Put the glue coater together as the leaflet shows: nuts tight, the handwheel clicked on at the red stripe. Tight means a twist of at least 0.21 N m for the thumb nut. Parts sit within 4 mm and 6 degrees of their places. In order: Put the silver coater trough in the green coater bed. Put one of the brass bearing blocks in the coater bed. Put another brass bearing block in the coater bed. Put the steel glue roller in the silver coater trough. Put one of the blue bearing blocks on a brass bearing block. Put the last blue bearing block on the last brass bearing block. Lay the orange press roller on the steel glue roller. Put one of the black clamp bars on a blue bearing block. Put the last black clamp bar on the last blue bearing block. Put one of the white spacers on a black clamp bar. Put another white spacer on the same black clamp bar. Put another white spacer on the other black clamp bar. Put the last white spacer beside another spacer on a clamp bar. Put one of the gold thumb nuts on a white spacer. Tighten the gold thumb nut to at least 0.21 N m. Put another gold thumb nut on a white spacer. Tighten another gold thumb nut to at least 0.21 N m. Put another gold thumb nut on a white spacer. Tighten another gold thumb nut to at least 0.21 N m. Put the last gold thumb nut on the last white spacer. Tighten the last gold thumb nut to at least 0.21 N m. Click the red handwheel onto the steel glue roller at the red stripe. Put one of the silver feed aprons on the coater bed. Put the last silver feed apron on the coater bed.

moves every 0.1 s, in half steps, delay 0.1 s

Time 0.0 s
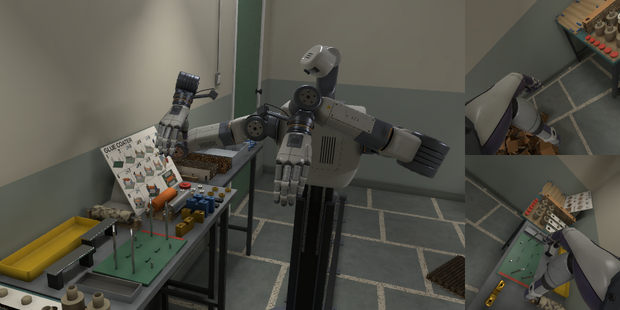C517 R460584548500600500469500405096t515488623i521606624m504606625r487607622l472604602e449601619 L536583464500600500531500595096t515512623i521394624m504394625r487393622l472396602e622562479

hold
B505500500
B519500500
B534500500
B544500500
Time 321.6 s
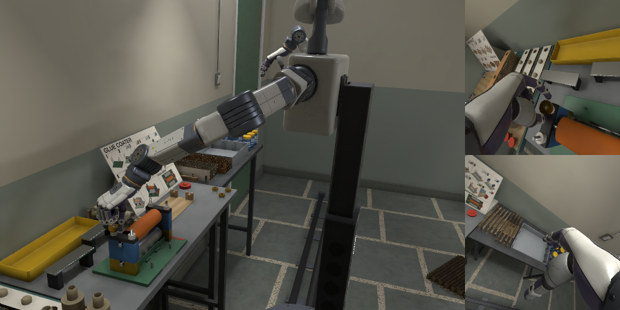C517 R551541730500600500408500540096t515488623i521606624m504606625r487607622l472604602e622557734 L419630499500600500589500545014t505474625i525433625m506455569r490458561l478459555e508541481

Lt512501499i489499499
Lt506493498i496507499
Lt502486497i501514497
Lt501484497i502515497
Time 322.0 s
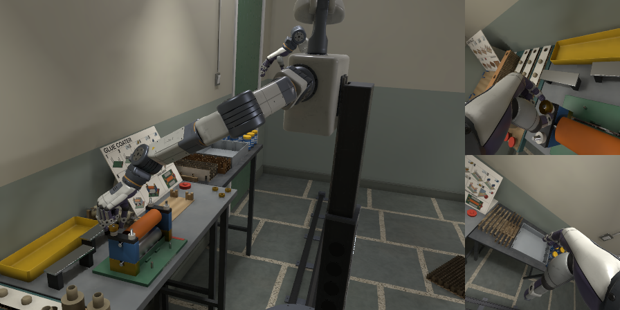C517 R551541730500600500408500540096t515488623i521606624m504606625r487607622l472604602e622557734 L419630499500600500589500545014t516474624i515435625m507455569r490458561l478459555e508541481

Lt498486497
Li503513497
Lt497485496i504514496
Lt496484497i505514496
Lt496483497i504515496
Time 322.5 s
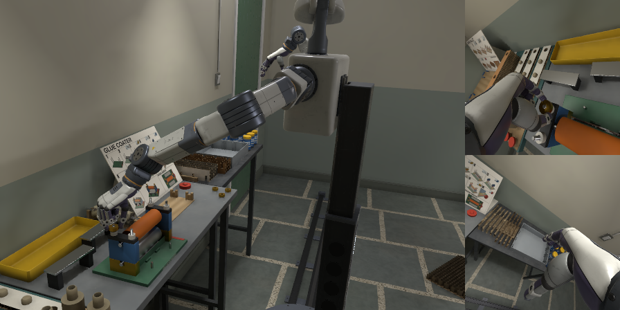C517 R551541730500600500408500540096t515488623i521606624m504606625r487607622l472604602e622557734 L419630499500600500589500545012t512473624i519435625m506455569r490458561l478459555e508541481

Lt497482497i504515496
Lt499481497i503516496
Lt501481497
Lt503482497i498515495
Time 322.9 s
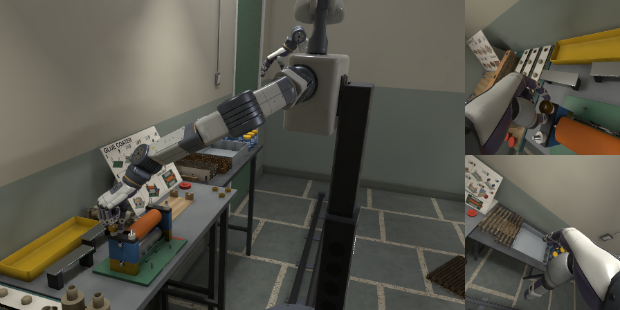C517 R551541730500600500408500540096t515488623i521606624m504606625r487607622l472604602e622557734 L420630499500600500589500545006t503469625i528440626m506455569r490458561l478459555e508541481

Lt497498500i503501500
Lt495501500i504498500
Lt497502500i502496500
Lt504505500i497493500
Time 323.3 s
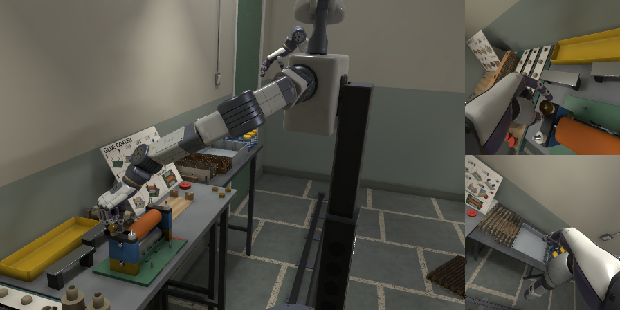C517 R551541730500600500408500540096t515488623i521606624m504606625r487607622l472604602e622557734 L419630499500600500589500545006t498469625i532439625m506455569r490458561l478459555e508541481

Lt511508500i489492500
Lt516508500i484493500
Lt515503499i487497499
Lt509496499i494504499
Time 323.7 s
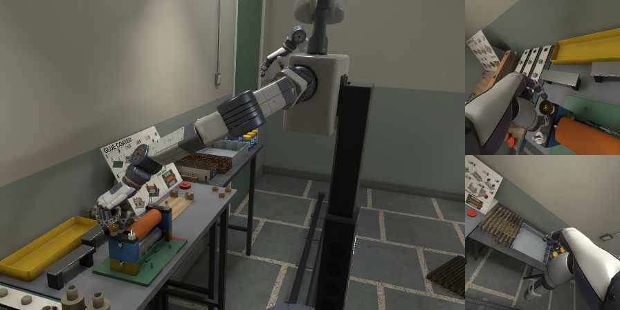C517 R551541730500600500408500540096t515488623i521606624m504606625r487607622l472604602e622557734 L419630499500600500589500545018t514476625i517430625m506455569r490458561l478459555e508541481

Lt503489498i499511498
Lt501484497i501515497
Lt498485497i502514497
hold
